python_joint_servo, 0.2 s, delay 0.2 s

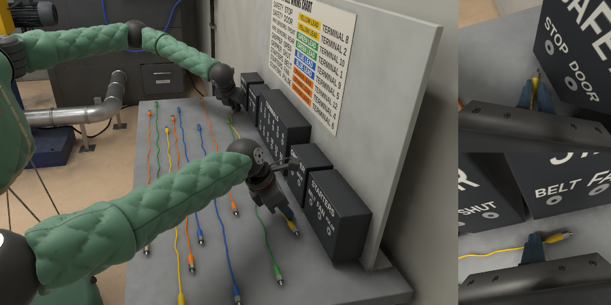R joints 85 51 -92 99 -120 60 -130, 923 -288 18, 55 5 -83, 10 -99 0, 0. L joints 89 51 -97 101 -126 92 -72, 862 385 16, 32 48 -82, 83 -55 0, 13. Torso joints 581. Base. Camera 716 -967 600, 7 86 -51, 100 -9 0
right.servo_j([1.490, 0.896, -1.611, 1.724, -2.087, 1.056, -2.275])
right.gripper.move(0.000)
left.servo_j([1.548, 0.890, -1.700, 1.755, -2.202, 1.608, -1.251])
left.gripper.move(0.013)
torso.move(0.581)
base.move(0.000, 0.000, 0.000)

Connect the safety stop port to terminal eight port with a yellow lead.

right.servo_j([1.517, 0.893, -1.623, 1.725, -2.052, 1.093, -2.260])
left.servo_j([1.555, 0.889, -1.710, 1.755, -2.198, 1.603, -1.248])
left.gripper.move(0.000)
